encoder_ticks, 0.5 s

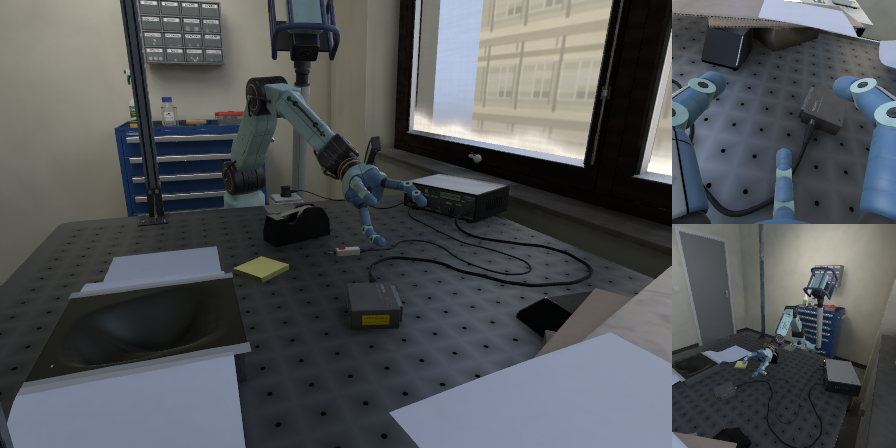R joints -17 25 79 50 -16 62, 792 170 121, 95 7 -30, -4 -94 -34, 102, tips 0 -64 148, 49 28 148, -48 28 147. Torso joints 5. Camera 1463 -157 338, -90 30 -30, 32 95 0
1860,2329,2950,2622,1864,2748,102,0,-64,148,49,28,148,-48,28,147,5

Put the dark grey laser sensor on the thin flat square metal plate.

1865,2394,2845,2851,1811,2311,115,0,-66,146,56,33,147,-57,33,147,5
